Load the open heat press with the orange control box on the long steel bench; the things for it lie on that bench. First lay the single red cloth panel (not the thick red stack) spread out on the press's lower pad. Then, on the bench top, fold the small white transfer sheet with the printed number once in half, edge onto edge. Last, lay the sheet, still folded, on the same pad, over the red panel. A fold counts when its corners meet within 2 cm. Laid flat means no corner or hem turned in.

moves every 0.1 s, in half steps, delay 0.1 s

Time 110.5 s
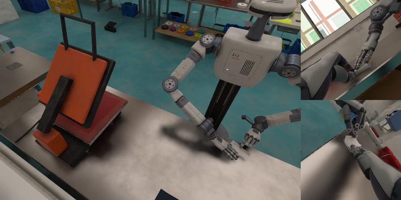C547 R611748369507597477589483458030t555604575i526644597m504653602r483645597l460623585e533675443 L645735372446564445545577546000t515459625i516448626m506456572r490460564l479461557e750677404

Lm501500497r500500497
Lm501500497r500500497l500500498
L500502500t501493497i500511496r500500499
L501500502502502499500t501503499i499501499m500500502r500500502l500500501
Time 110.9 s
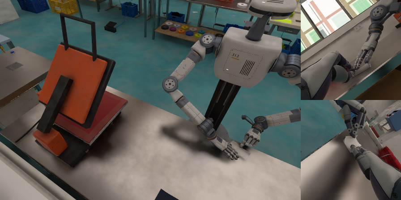C547 R611748369507597477589483458030t555604575i526644597m504653602r483645597l460623585e533675443 L644735372446564445545577546000t515457624i519449626m507456569r490460561l479461555e750677404

L504496505t501514500i498487500m499500505
Ri503494506 L509494507500500500500t501516500i498486499m499500505r500500502l500500502
L514494514495500504500i497482499r500500502l500500502
L521494522490500508500i498490500r500500502
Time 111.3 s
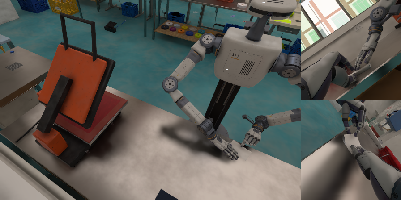C547 R611748369508597477589483458030t555604575i527643597m504653602r483645597l460623585e533675443 L646734373446564445545577546009t515471624i516438625m506456573r490460563l479461556e750676404

L529496526489500511500t500503500r500500502l500500502
L532496529488500513500
L532502529485500516500r500499501l500500502
Ri502495506 L530508529483500517500
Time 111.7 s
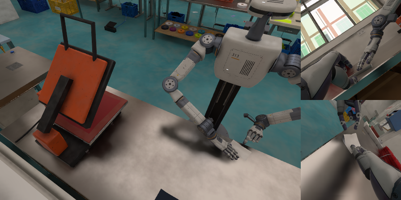C547 R611748369507597477589483458030t555604575i527643597m504653602r483645597l460623585e533675443 L651733379441555441539583539017t515475624i515431626m506456574r490460565l478461559e752675406

L524518523481500518500
L516526515480500520500
L507530506482500520500
L499526498487500516500
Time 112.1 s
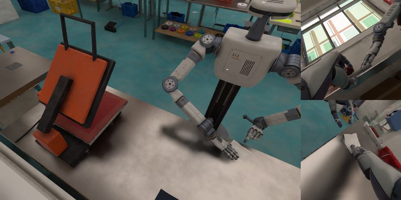C547 R611748369508597477589483458030t555604575i527644597m504653602r483645597l460623585e533675443 L655736383435539434527592528017t515476624i515431626m506456574r490460566l478461560e750680410

L494518496491500510500
hold
hold
hold
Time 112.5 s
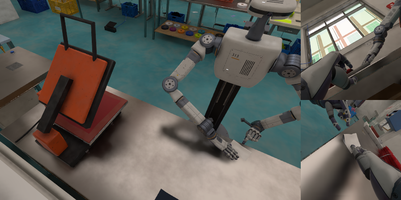C547 R611748369508597477589483458030t555604575i527644597m504653602r483645597l460623585e533675443 L655739382433531433522595522017t515476624i515431626m506456574r490460566l478461560e745686412

Ri501494505
hold
R501506504
R505506507
R509506514
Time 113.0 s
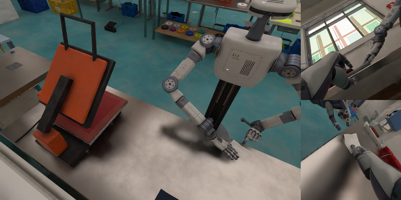C547 R611748369507597477589483458030t555604575i527643596m504653602r483645597l460623585e533675443 L655739382433531433522595523017t515476624i515431626m506456574r490460566l478461560e745686412

R515506518i502495506
R521506522
R525508527
R528508528i503495505
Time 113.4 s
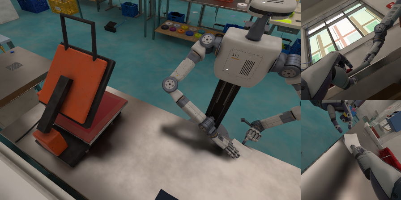C547 R614748371507597477589483458029t555604575i526643597m504653602r483645597l460623585e533677444 L655739382433531433522595523017t515476624i515431626m506456574r490460566l478461560e745686412

R528506528
R524506525
R519508523
R514506516
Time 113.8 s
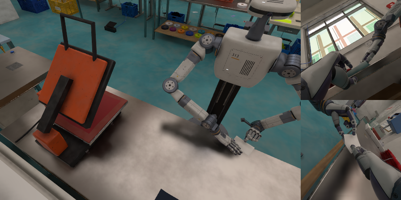C547 R620748377507597477589483458029t555604575i527643597m504653602r483645597l460623585e535681447 L655739382433531433522595523017t515476624i515431626m506456574r490460566l478461560e745686412

R511506511
R505506507
R501506504
hold
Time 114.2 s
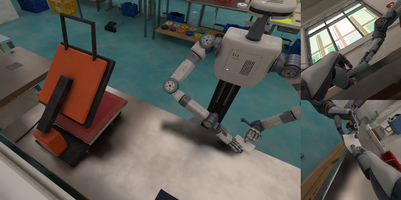C547 R622748379508597477589483458030t555604575i527643597m504653602r483645597l460623585e535682449 L655739382433531433522595523017t515476624i515431626m506456574r490460566l478461560e745686412

hold
Ri503495506 L499500498t500496501i500506500
L499498496497498499500
Lt500496500i500506500
Ri502495506 L497500497t500494500i501507500
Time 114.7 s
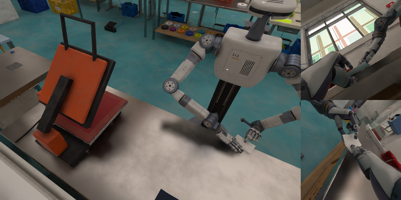C547 R622748379507597477589483458030t555604575i527644597m504653602r483645597l460623585e535682449 L654738382434531432522595522012t515472625i515436626m506456574r490460566l478461560e745686412

Li501506500
L499504496t500495500i501507500
L501506497t500495500i501506500
L500508500t500495500i501507500
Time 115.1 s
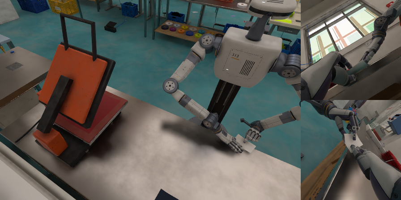C547 R622748379508597477589483458030t555604575i527644597m504653602r483645597l460623585e535682449 L654739381434531432522595522002t515467625i516443626m506456574r490460566l478461560e745686412

Ri501495505 L501508502t500495500i501507499
Lt500494500i501507498
L502504499t500492499i500503499
Ri501495505 Lt500491499
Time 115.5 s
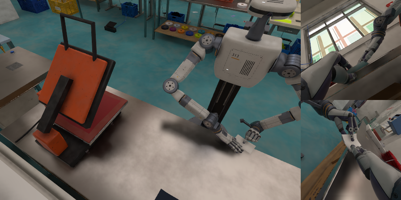C547 R622748379507597477589483458030t555604575i527644596m504653602r483645597l460623585e535682449 L654740382434531432522595522000t515464626i517446626m506456574r490460566l478461560e744687412

hold
L500502500t501492497i501509497l501500499
Ri500494505 Lt501488496i502514496m500500497r500500497l501500497
Lt502486494i503516494
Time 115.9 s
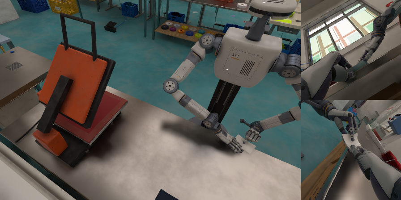C547 R622748379507597477589483458030t555604575i528644596m504653602r483645597l460623585e535682449 L654740382434531432522595522000t514460625i516445626m506456574r490459566l479461559e744687412

Ri500494506 Lm501500497r500500497l501500497
Lm501500497r500500497l500500497
Ri500494507 Lm500500497
Lm500500497r499500497l500500498
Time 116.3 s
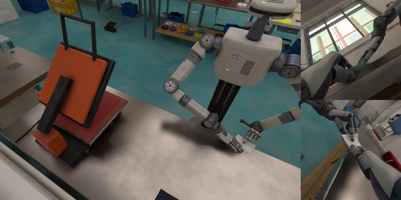C547 R622748380507597477589483459030t555604575i527643596m504653602r483645597l460623585e535682449 L654740381434531432522595522000t516460625i518446626m507456570r491460562l479461556e744687412

R499494498 L501502502m500500497r499500497l500499498
R497482499i499495506 L501500502m500500497l500499498
R488464502 L500498500m500500497r500499498l500499498
R476452511i499500501 L500496500m500500497r500499498
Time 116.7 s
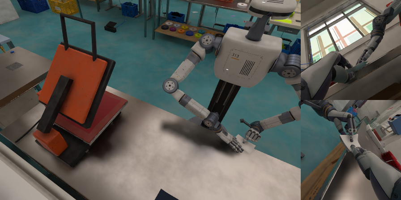C547 R622747380507597477590484459028t555604575i527640601m504653602r483645597l460623585e535682449 L654740382434531432522595522000t516460625i518447626m506456566r490460559l478460553e744687412

R453446522i500504496 L500490500m500499498l500499499
R430448535i500504495 L501484502r500499499l500499499
R416448544500504500500 L501468502
R418452554500508500500 L499450503r500498499
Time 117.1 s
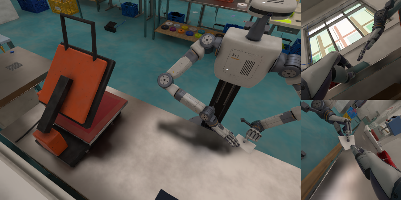C547 R611735385506597477590485458029t555604575i527642598m504653602r483645597l460623585e526676453 L654738382434531432522595522000t516460625i518447626m506455563r490458557l478459551e745686412

R422456561500512500500 L492430501
R424458565502514499500 L480420499
R426460564502516499500 L463420497502496499500
R425460562500516500500 L447426494505492496500
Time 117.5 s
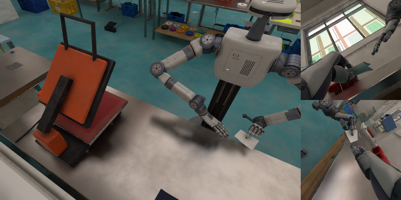C547 R596726397504597476586484451029t555604575i527643597m504653602r483645597l460623585e514667471 L652724382434532432522595522000t516460625i518447626m506455563r490457556l478458551e750679409

R426460564501514502500 L437432491507490495500
R424458565501514502500 L433432491507490495500
R424458565500514500500 L433432493507492495500
R424460565502516499500 L435432492507492495500
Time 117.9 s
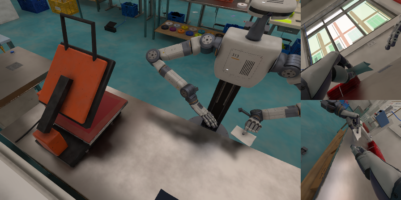C547 R580718410501597476580485442030t555604575i527643597m504653602r483645597l460623585e508656491 L639710380440537429524593528000t516460625i518447626m506455563r490457556l478458551e749680409

R426460564502516499500 L435434492505492496500
R428460563500514500500 L435436492506492498500
R434464557500512500500 L441442492506494498500
R443468547501512502500 L452450492503494497500
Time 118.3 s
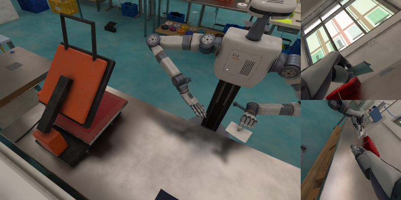C547 R566710422499597475574484434030t555604575i527643597m504653602r483645597l460623585e508641512 L627697378445542428525591534000t516460625i518447626m506455563r490457556l478458551e743688413

R459478534503508501500 L464462494503496497500
R470484524500506500500 L475474496
R483492513 L487486499
hold
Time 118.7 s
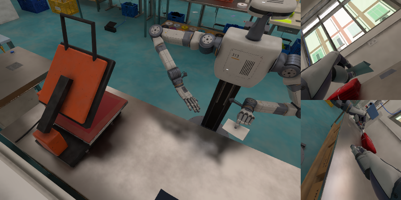C547 R558705429498597475570484430030t555604575i527643597m504653602r483645597l460623585e512631525 L620691377448544427526590536000t516460625i518447626m506455563r490457556l478458551e736695415

hold
hold
hold
B500499500
B500495500
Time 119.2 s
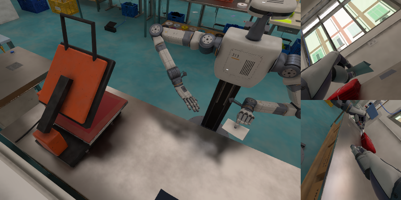C547 R557705429498597476570484430030t555604575i527643597m504653602r483645597l460623585e512630526 L620690377447544427525590536000t516460625i518447626m506455563r490457556l478458551e735695415

B500489500
B500483500
B500477500
B501470500
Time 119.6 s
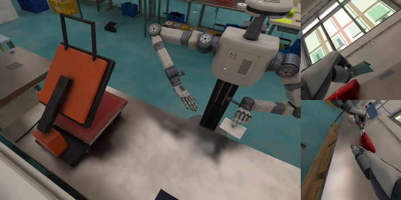C547 R553705431497597476570484430030t555604575i527643597m504653602r483645597l460623585e509630528 L616690380447544427525590536000t516460625i518447626m506455563r490457556l478458551e732695417

B501465500
B500459499
B500454499
L499498503500498500500 B501449500
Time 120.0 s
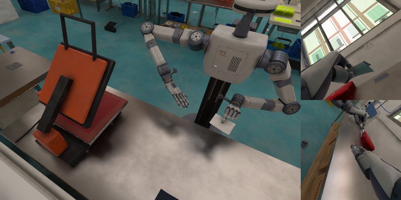C547 R542705437498597476570484430030t555604575i527643597m504653602r483645597l460623585e497630535 L605690386447544427525590536000t516460625i518447626m506455563r490457556l478458551e720695424

B501445500
B501441500
B501437499
L500500500 B501433499
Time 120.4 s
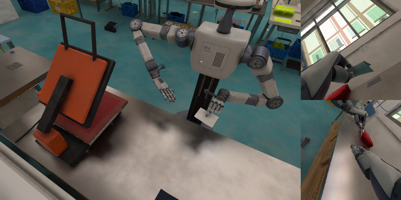C547 R520705450497597476570484430030t555604575i527643597m504653602r483645597l460623585e477630546 L582690398448544427525590536000t516460625i518447626m506455563r490457556l478458551e700695435

B501431499
B501428500
B501425500
B501425500
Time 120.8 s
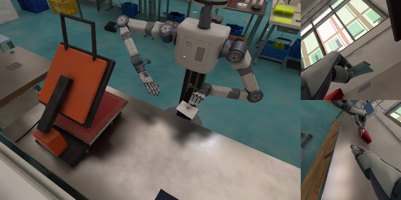C547 R494705465497597476570484430030t555604575i527643597m504653602r483645597l460623585e452630560 L556690413448544427525590536000t516460625i518447626m506455563r490457556l478458551e675695449

B501423499
B501422499
B502423499
R500500500 B502422500
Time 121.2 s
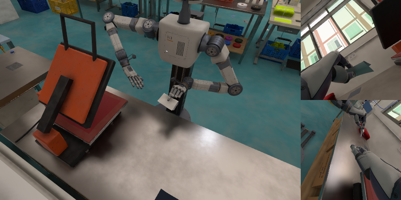C547 R466705480498597476570484430030t555604575i527643597m504653602r483645597l460623585e425630576 L528690428448544427525590536000t516460625i518447626m506455563r490457556l478458551e647695464

B501422500
B501425500
B502426499
B501430499
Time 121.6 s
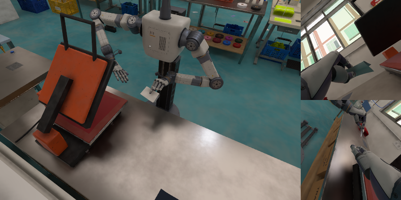C547 R438705496498597476570484430030t555604575i527643597m504653602r483645597l460623585e397630591 L500690444448544427525590536000t516460625i518447626m506455563r490457556l478458551e619695479

B501432499
B502434500
B501437500
B501443500
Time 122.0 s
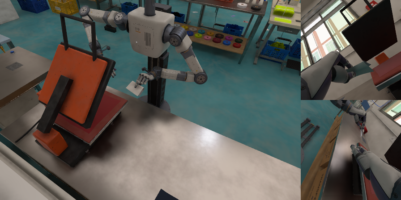C547 R414705510497597476569484430030t555604575i527643597m504653602r483645597l460623585e372630605 L476690457447544427525590536000t516460625i518447626m506455563r490457556l478458551e594695493

B501448499
B501453499
B501456500
B501462500
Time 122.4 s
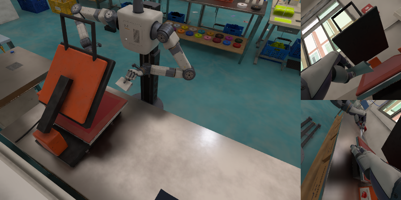C547 R395705520497597476569484430030t555604575i527643597m504653602r483645597l460623585e353630616 L457690468447544427525590536000t516460625i518447626m506455563r490457556l478458551e574695504

B500467500
B501474500
B501480500
B500486500
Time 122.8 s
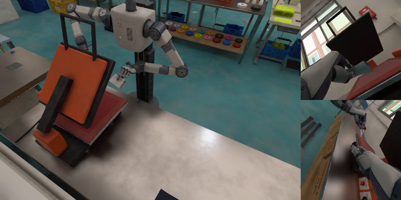C547 R384705527498597475569484430030t555604575i527643597m504653602r483645597l460623585e341630623 L446690474447544427525590536000t516460625i518447626m506455563r490457556l478458551e562695510

B500492500
hold
hold
hold
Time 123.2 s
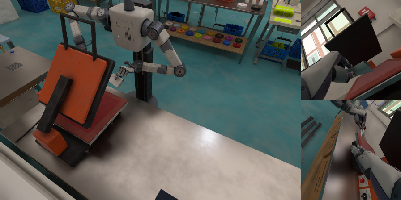C547 R381705528498597476569484430030t555604575i527643597m504653602r483645597l460623585e337630625 L443690476447544427525590536000t516460625i518447626m506455563r490457556l478458551e559695512

hold
hold
L489500494500498500500
L481500484502496499500
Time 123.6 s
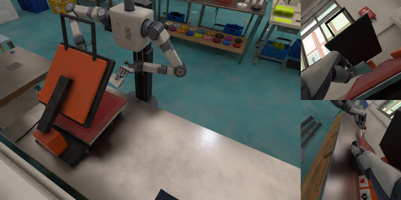C547 R382705528497597476569484430030t555604575i527643597m504653602r483645597l460623585e337630625 L444690475447544427525590536000t516460625i518447626m506455563r490457556l478458551e559695512

L468502472502494499500
L456502463502492499500
L441504452502490499500
L431504443503488497500
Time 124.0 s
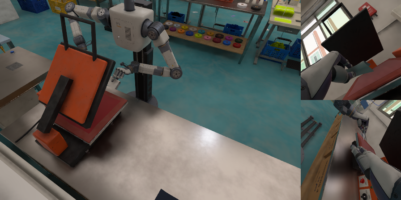C547 R382705528497597476569484430030t555604575i527643597m504653602r483645597l460623585e337630625 L437691469451545425524589538000t516460625i518447626m506455563r490457556l478458551e551700512

L426504434505488496500e398536481
L424504435505486496500e397528477
L426504434504486499500e394522476
L426504436504486499500e396516480
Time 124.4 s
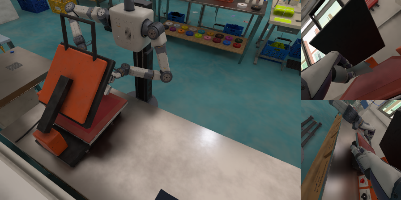C547 R382705528497597476569484430030t555604575i527643597m504653602r483645597l460623585e337630625 L422692456459548422522588542000t516460625i518447626m506455563r490457556l478458551e532707509

L431506432505488496500e405508476
L434508429505490496500e416498470
L441512424506494498500e430490463
L446512420506498498500
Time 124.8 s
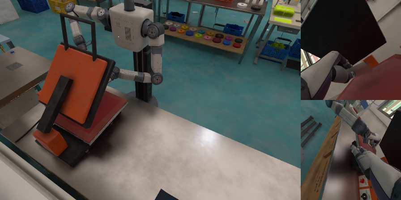C547 R382705528497597476569484430030t555604575i527643597m504653602r483645597l460623585e337630625 L409693443466551421520586547000t516460625i518447626m506455563r490457556l478458551e513709505

L451514418506500498500
L454516419506502498500
L463514431506500498500
L471512447506500498500
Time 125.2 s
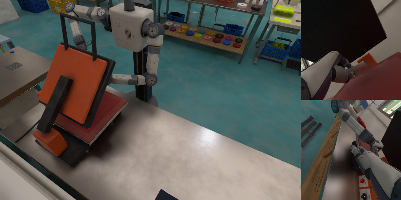C547 R382705528497597476569484430030t555604575i527643597m504653602r483645597l460623585e337630625 L399696427467554423522584550000t516460625i518447626m506455563r490457556l478458551e501706497

L486514473506500498500
L498518494
L509522512506500498500
L513522518507500497500e516506507
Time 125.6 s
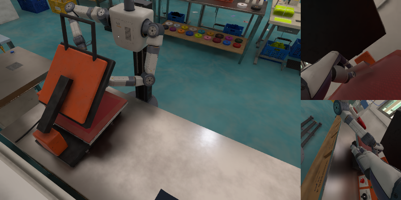C547 R382705528497597476569484430030t555604575i527643597m504653602r483645597l460623585e337630625 L396699422468557424523582552000t516460625i518447626m506455563r490457556l478458551e497704494

L514520525509500496500
L514520527507500497500
L514516525507500497500
L512512519505500496500
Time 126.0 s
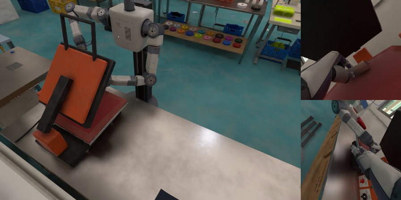C547 R382705528497597476569484430030t555604575i527643597m504653602r483645597l460623585e337630625 L399703427469562428524579557000t516460624i518447626m506455563r490457556l478458551e500706496

L507508512504500499500
L503506507504500499500
L501502502502500499500
L500500500
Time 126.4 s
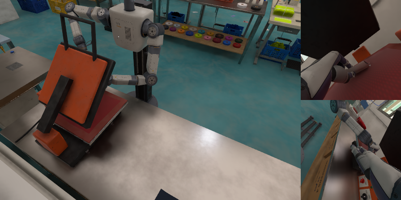C547 R382705528497597476569484430030t555604575i527643597m504653602r483645597l460623585e337630625 L400705429470564430525576559000t516459624i518447626m506455563r490457556l478458551e501707498

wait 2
L502498499t500489496i500512495m500500501r500500501
L504496499t500498498i499503498m500501505r500502503l501502502
L504494499t500508500i498493500m500500506r500503506l501502505
L502494499t500511500i498490499m500502508r500502508l501502507
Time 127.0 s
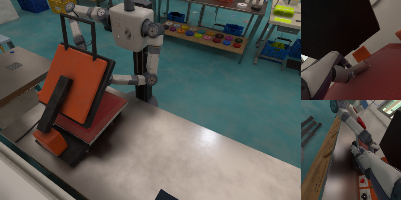C547 R382705528497597476569484430030t555604575i527643597m504653602r483645597l460623585e337630625 L401705429470564429525577559000t515460624i517446626m506456565r490458557l478459551e502707498

L501494502t500511501i498489500l500501506
L502494506t500506500i499494500m500501504r500500504
L508494514t500502500
L514496525m500499501e519504505
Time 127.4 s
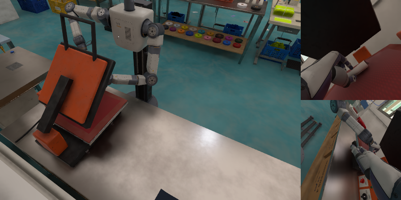C547 R382705528497597476569484430030t555604575i527643597m504653602r483645597l460623585e337630625 L401703430470564430525577559009t515471624i515436625m507457573r490460565l479461559e502707498

L522498541m500499501e533500496
L528498551e542500497
L529496553e535504508
L526494546
